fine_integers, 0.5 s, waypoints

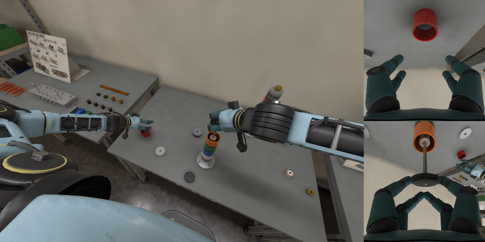R 461 43 345, 52 46 -72, -67 75 0, 49, tips 18 -31 131, 19 34 131, -19 5 131, -19 -7 131. L 478 430 111, 69 -7 -72, 9 100 0, 80, tips 18 48 131, 19 -48 131, -19 -48 131, -19 48 131. Base. Camera 123 33 717, 57 26 -78, 41 -91 0
46057,4279,34491,-8571,22467,3399,4874,1825,-3054,13097,1857,3440,13078,-1857,518,13065,-1857,-659,13061,47824,43002,11058,1102,23698,-469,7999,1806,4829,13129,1857,-4790,13149,-1857,-4789,13108,-1857,4776,13138,0,0,0

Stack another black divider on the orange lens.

46071,4224,33690,-8564,22466,3409,3350,1825,-2496,13003,1557,2440,12986,-1857,-291,12669,-1857,166,12752,47822,42992,11058,1106,23698,-459,8063,1811,4849,13127,1857,-4826,13145,-1857,-4728,13155,-1857,4801,13166,-5,-9,0
